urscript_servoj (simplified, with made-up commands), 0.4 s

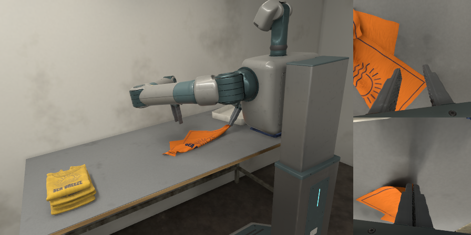R joints 46 51 -59 116 84 -68 -36, 507 -141 59, 0 57 -82, -100 0 0, 2. L joints 80 35 -85 91 88 -83 -35, 651 161 114, -2 -15 -99, 100 0 -2, 44. Torso joints 722. Base. Camera -636 835 665, 84 -43 -34, -48 -87 -8
right: servoj([0.8046, 0.8841, -1.0238, 2.0324, 1.4647, -1.1813, -0.6294])
right: rq_move(251)
left: servoj([1.4018, 0.6125, -1.4792, 1.5856, 1.5348, -1.4538, -0.6081])
left: rq_move(168)
set_torso([0.722])
set_base([0.000, 0.000, 0.0000])

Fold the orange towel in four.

right: servoj([0.8040, 0.8847, -1.0235, 2.0329, 1.4651, -1.1805, -0.6308])
right: rq_move(255)
left: servoj([1.4152, 0.4264, -1.5229, 1.4039, 1.4960, -1.4732, -0.5964])
set_base([0.000, 0.000, -0.0001])
